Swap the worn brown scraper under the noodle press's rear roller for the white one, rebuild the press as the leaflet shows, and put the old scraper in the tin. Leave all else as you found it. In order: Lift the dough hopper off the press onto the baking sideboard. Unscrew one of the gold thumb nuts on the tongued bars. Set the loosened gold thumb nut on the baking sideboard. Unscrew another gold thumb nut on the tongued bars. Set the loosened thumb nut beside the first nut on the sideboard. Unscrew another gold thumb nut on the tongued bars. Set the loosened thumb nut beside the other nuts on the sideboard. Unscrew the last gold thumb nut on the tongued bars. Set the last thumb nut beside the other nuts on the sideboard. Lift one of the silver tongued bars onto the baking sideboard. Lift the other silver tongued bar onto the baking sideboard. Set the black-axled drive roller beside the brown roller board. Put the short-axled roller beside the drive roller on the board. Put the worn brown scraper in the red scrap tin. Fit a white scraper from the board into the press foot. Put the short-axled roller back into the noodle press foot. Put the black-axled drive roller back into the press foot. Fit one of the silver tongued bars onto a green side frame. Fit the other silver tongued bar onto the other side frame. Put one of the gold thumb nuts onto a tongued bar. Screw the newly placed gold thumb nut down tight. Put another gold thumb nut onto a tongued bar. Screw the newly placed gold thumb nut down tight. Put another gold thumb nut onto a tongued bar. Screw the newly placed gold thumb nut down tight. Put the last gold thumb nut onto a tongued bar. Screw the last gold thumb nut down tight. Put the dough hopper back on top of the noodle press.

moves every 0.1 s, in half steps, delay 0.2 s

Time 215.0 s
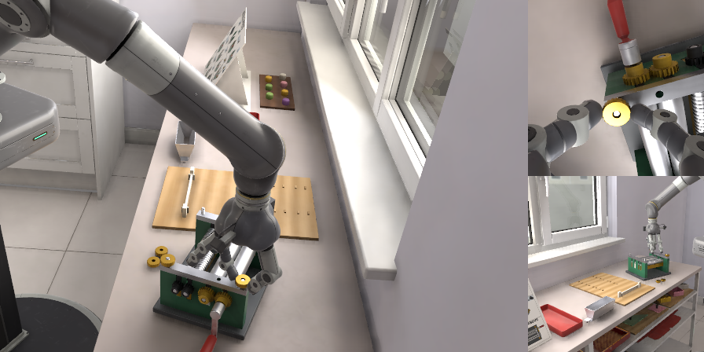C533 R509676432500600500438500579030t500472675i530603673m500525678r470598675e428550433

R500500500500604500500t500499500i500507496r500509495
R500498500500604500500t500499500i500513491r500516490
R500498500500606500500i500513490m500501500r500516489
R498500501500608500500i500513490r500514490
R500500500501608502500i500509493r500511492
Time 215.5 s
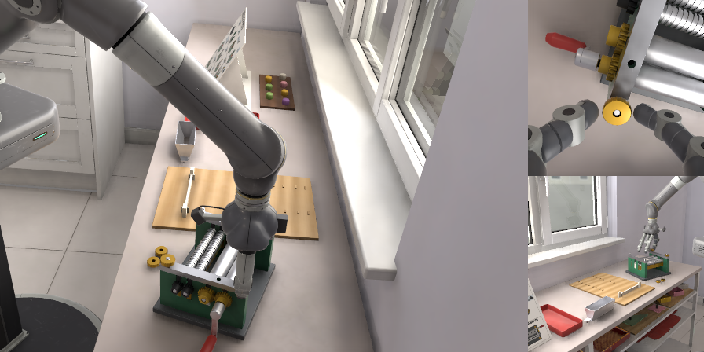C533 R509676433500600500524500597035t500470675i530613667m500528678r470610668e430547441

R500500500501606502500i500506495r500507494
R500500500498606501500r500503497
R498500501498606501500i500502498r500503497
R500498500500606500500
R500500500500606500500
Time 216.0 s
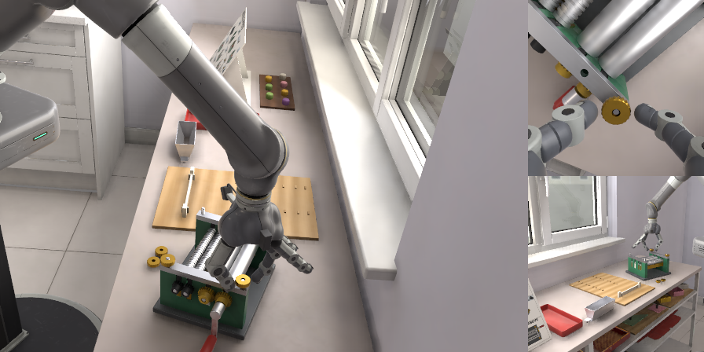C533 R509676433499600500596501527036t500470675i530622659m500529678r470620661e434545450

R500500500500606500500i500503497r500505496
R501500502499606498500
R500498500498606499500r500503497
R498498501500606500500
R500500500500606500500
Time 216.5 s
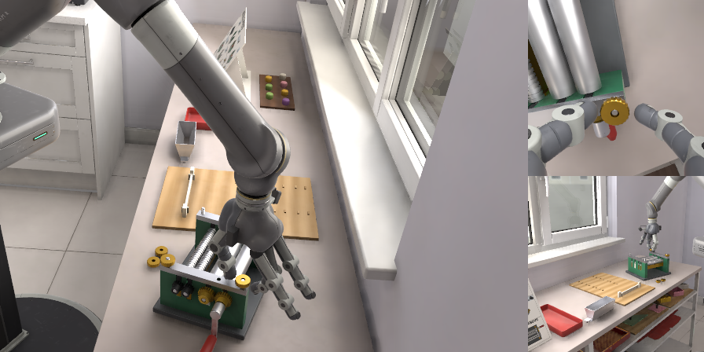C533 R509676434500600501572500431036t500470675i530622659m500529678r470625657e437545460

R500502500500606500500
R500500500500606500500r500499501
R498500501500606500500
R500500500498606501500e511508532
R500500500498604501500
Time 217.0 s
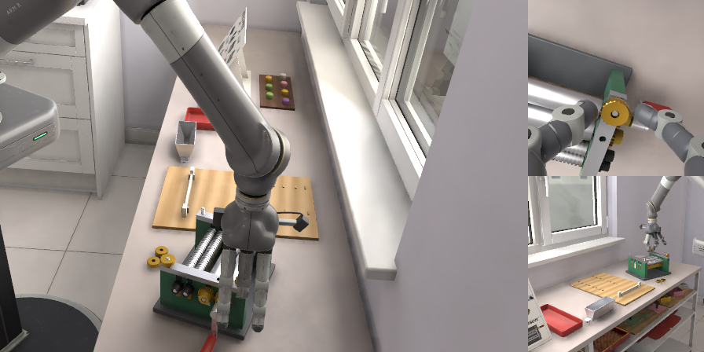C533 R510676433501600500477500403036t500470675i530622659m500529678r470625657e440546470

R500500500500606500500
R500500500500606500500
R500500500498606501500
R500500500498606501500
R500500500500606500500
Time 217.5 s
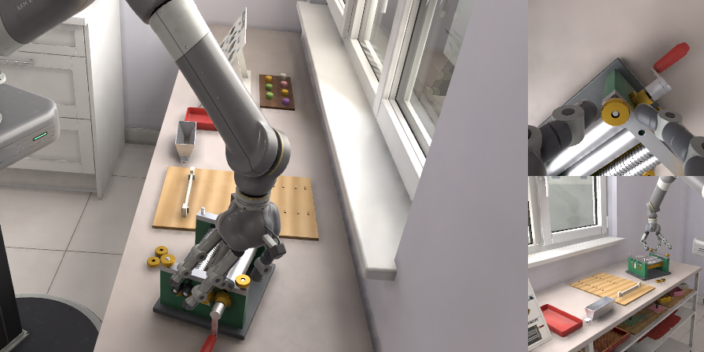C533 R510676433500600500405500470036t500470675i530622659m500529678r470624657e444550481

R500502500500606500500
R500502500498606501500
R500500500498602501500
R500500500500568500500
R499500498500526500500
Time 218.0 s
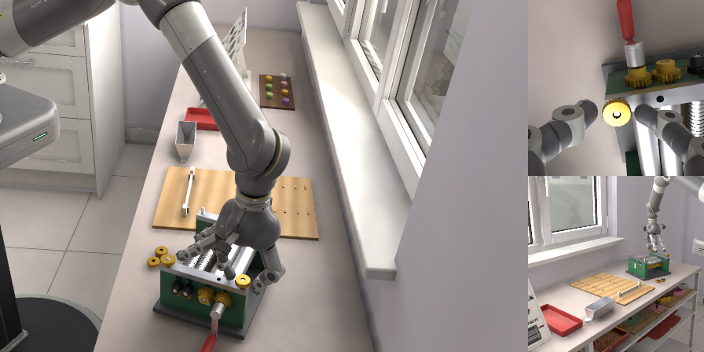C533 R509676432499600499426500567036t500470675i530622659m500529678r470624657e448557492

hold
hold
Rt500501500i500502498m500498500
Rt500504500m500495500
hold
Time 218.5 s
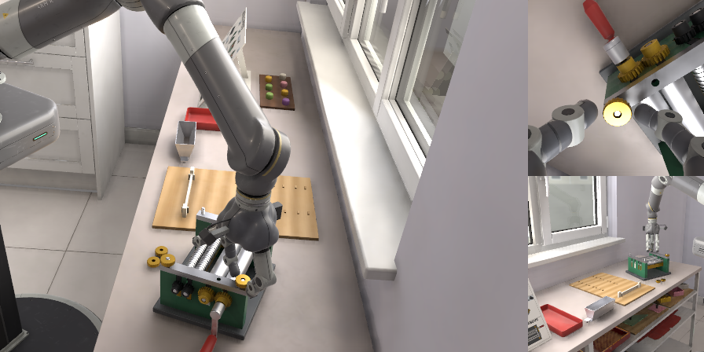C533 R509676432499600499442500581036t500470675i530622659m500529678r470624657e448558493

Rt500504500i500503497m500495500
Rt500504501m500501500
R500500500t500504501m500501500
Rt500504501
Rt500502499i500503497m500493498r500499501
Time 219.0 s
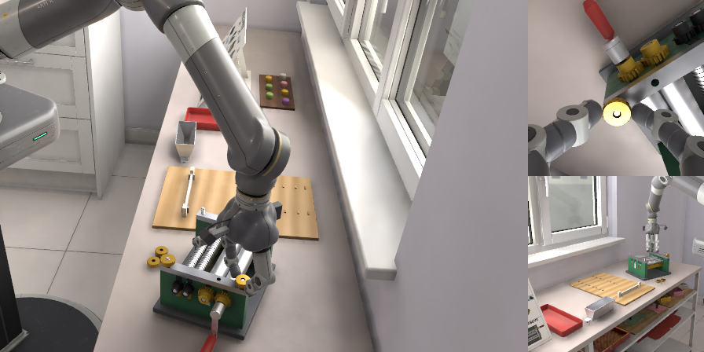C533 R509676432499600499441500581027t500475677i530621661m500526678r470624657e448558493

Rt500506497i500499500m500486496r500494505
Rt500510495i500496503m500480493r500493506
Ri500494505m500482494r500492506
R500500500500496500500t500511496i500495504r500492506
R500498500500462500500i500496503r500492506
R500498500500420500500r500492505
R500500500500398500500i500497502r500492505
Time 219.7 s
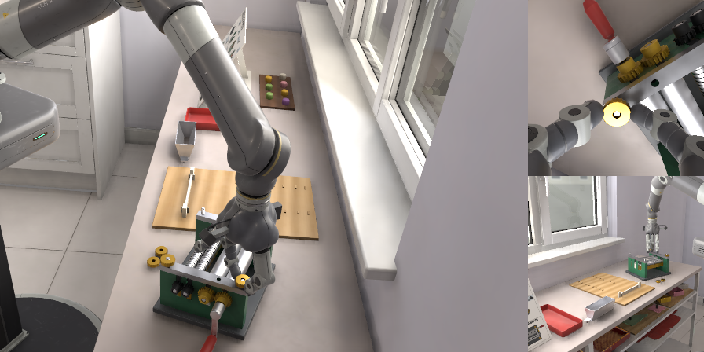C533 R509676432499600499437500578025t500476675i530612668m500524678r470614665e448557492

R501498502500392500500r500492505
R501498502502392499500r500492505
R501500502502394499500i500499500r500492505
R501498502500394500500
R499498502500394500500i500497501r500497501
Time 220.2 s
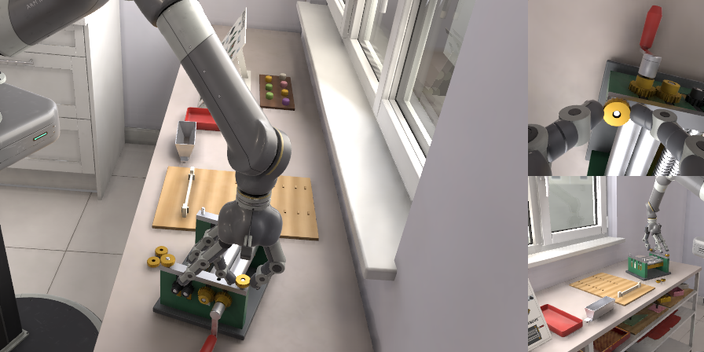C533 R510676433500600499402500480024t500476675i530608670m500524678r470601674e444550481

R499500502502392499500i500494503
R498500501502392499500i500493504
R498500501502394499500i500493504r500497501
R499500502500394500500
R498500501500394500500
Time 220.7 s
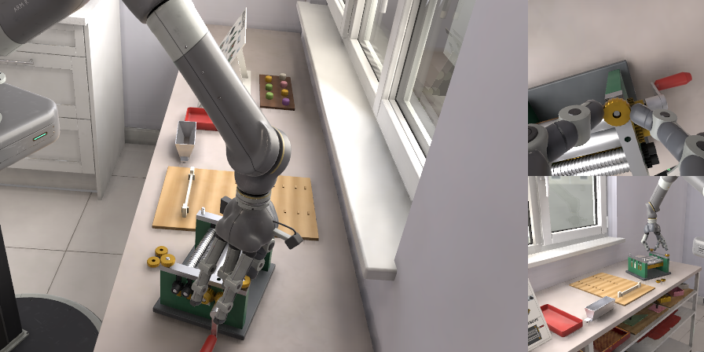C533 R510676434500600500458500409024t500476675i530601673m500524678r470598675e440546471

R496500501502394499500
R496500501502394501500
R498500501501396502500
R498498501500418500500
R498498499502446499500
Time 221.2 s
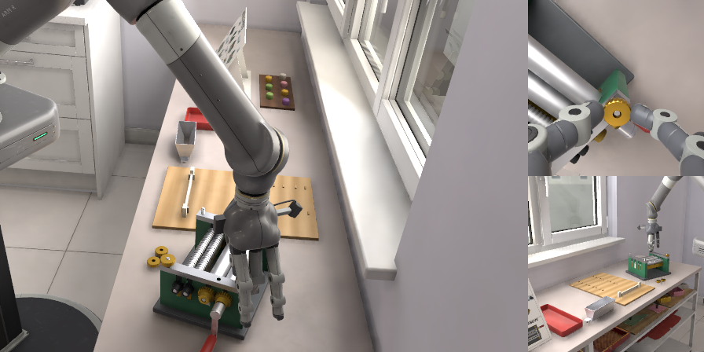C533 R509676434500600500557500418024t500476675i530598675m500524678r470595676e437545461

R498498499502440499500
R498498499500414500500
R498498499500400500500
R498498499501398502500
R498498499501398502500
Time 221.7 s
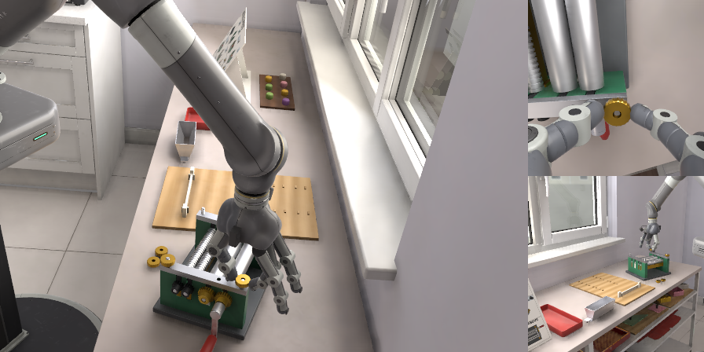C533 R508676434500600501598500479025t500476675i530598675m500524678r470595676e434544453

R499498498500398500500
R499498498500398500500
R499498498500398500500
R499500498500398500500
R502500499500398500500
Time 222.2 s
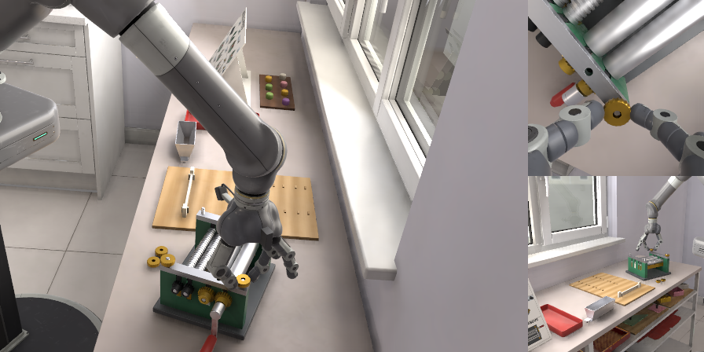C533 R508676433499600500564500577025t500476675i530598675m500524678r470595676e431546444

R502498499500398500500
R502500499500398500500
R500500500500398500500
R500500500500398500500
R502500499500398500500t500510497i500499500m500482494
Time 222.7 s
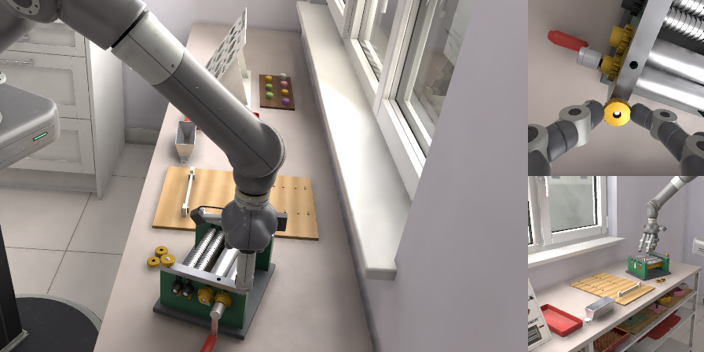C533 R509676432499600500480500598024t500476675i530598675m500524678r470595676e428549436

R502500501500402500500
R501500502500434500500
R500500500500474500500i500497501
hold
hold
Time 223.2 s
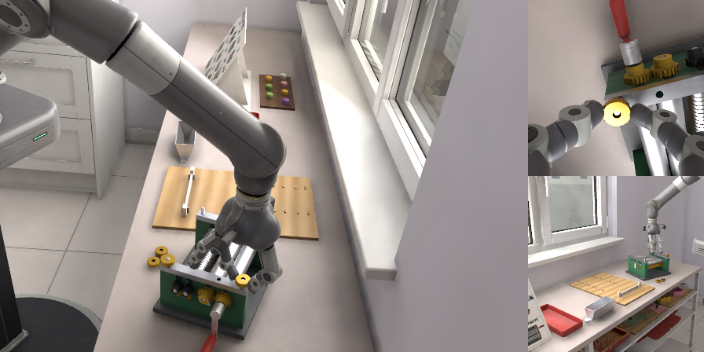C533 R509676432500600499416500554024t500476675i530596676m500523678r470595676e427552431

hold
R500496500
R500494500
R500492500
R500492500
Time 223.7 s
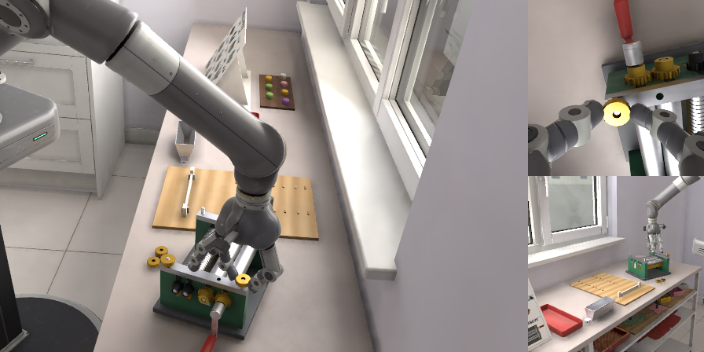C533 R509675432500600499416500554024t500476675i530594676m500523678r470595676e427551431

R500492500
R500490500
R500490500
R500492500
R500492500
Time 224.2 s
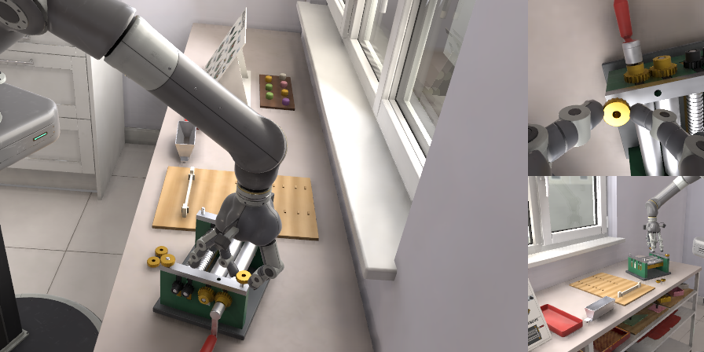C533 R509673432500600499416500554024t500476675i530594676m500523678r470595676e426550432

R500492500
R500494500
hold
hold
R488494509
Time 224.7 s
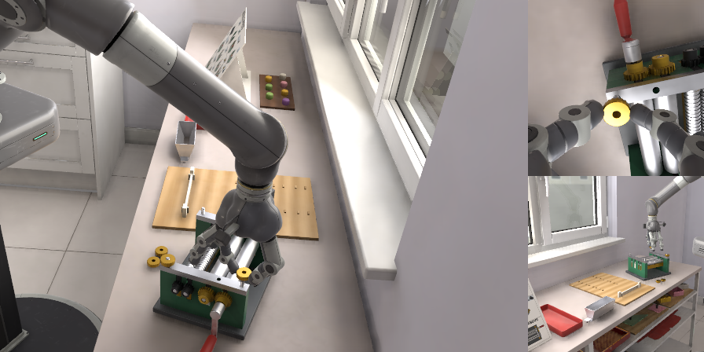C533 R509671432500600499416500554024t500476675i530594676m500523678r470595676e426549432

R472490520500498500500
R455490531500492500500e471470502
R440496539500488500500
R432500541500486500500
R426500541500486500500
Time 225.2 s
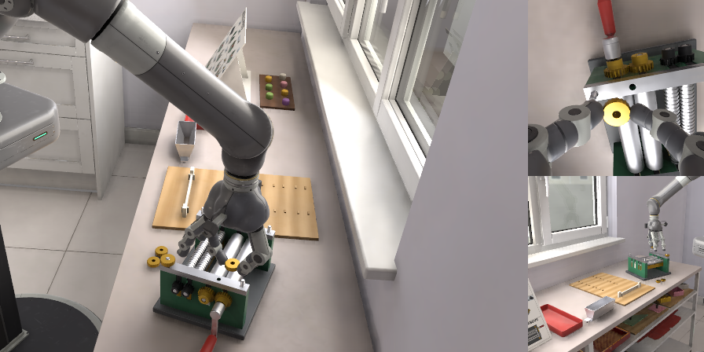C533 R500670439500600499413500550024t500476675i530594676m500523678r470595676e420543433

R424502541501486502500
R422502542501486502500
R424502541502486501500
R428502540502486501500
R434504539501486502500
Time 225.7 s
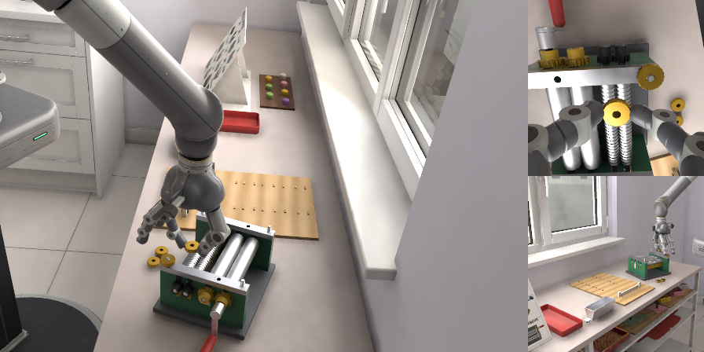C533 R479671450500600499407501537024t500476675i530594676m500523678r470595676e409532437

R439508542501488502500
R440520545
R442534547500498500500
R451552542
R466564534
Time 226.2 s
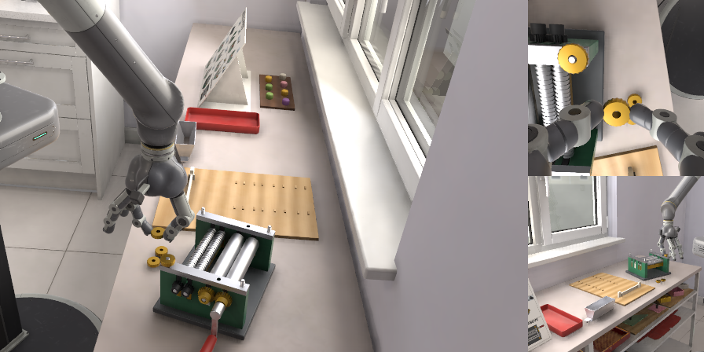C533 R462675462500600499404501529024t500476675i530594676m500523678r470595676e405527443

R482570517
R493574504
R498578499
R499578498
R500564500500500500500
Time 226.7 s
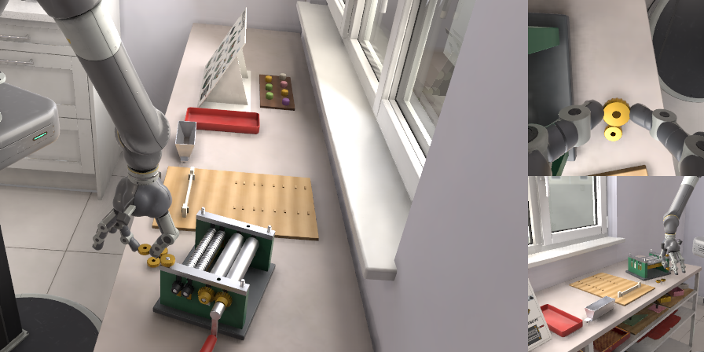C533 R457698466500600499404500529024t500476675i530594676m500523678r470595676e421536445

R500544500
R499520498
R500504500
hold
hold
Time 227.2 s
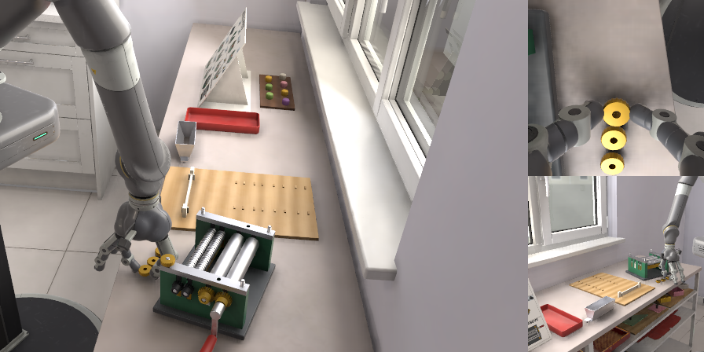C533 R457706466500600499404500529024t500476675i530594676m500523678r470595676e431543448

R499500498
R500502500
R500504500
R500504500
R500504500
R501504502
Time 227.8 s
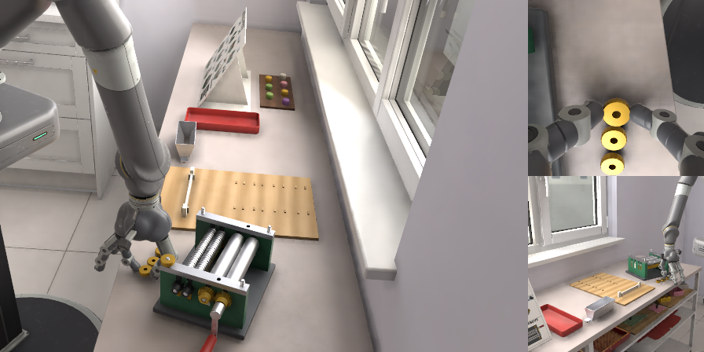C533 R457707466500600499404500529024t500476675i530594676m500523678r470595676e431544449

R501504502
R500504500
R500500500
Rt500509497m500481493
hold
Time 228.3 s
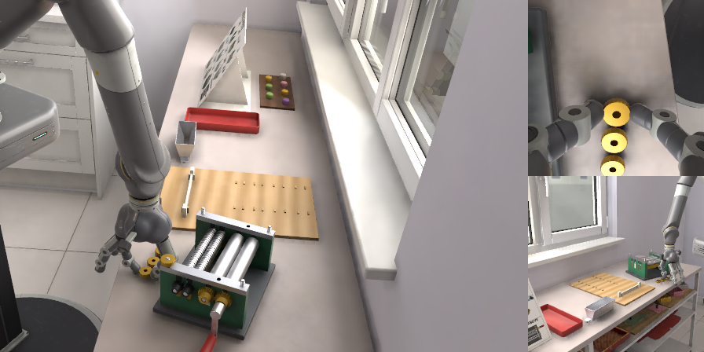C533 R457708466500600499404500529024t500476675i530594676m500523678r470595676e432544449

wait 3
Rt500506498m500489496
Rt500501500m500498500
R500498500t500499500m500501500
Rt500497500m500502500
Rt500496500m500503500
Rt500494500i500506497m500505500r500505497
